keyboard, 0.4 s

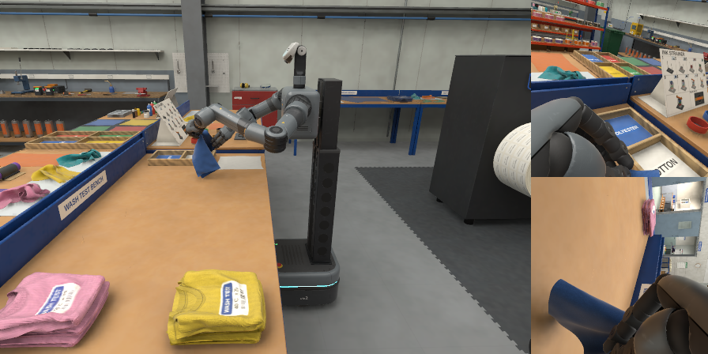R -257 445 1679, -71 69 9, -13 0 -99, 0, tips 15 42 124, 24 49 124, 6 52 126, -13 48 121. L -328 364 1632, 19 64 74, 95 5 -29, 0, tips 17 -45 120, 24 -56 124, 6 -56 124, -13 -51 121. Base. Camera 606, 0 35 94, 100 -1 0

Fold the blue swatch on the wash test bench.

R> d11 r31 w20 k1 e3 l7
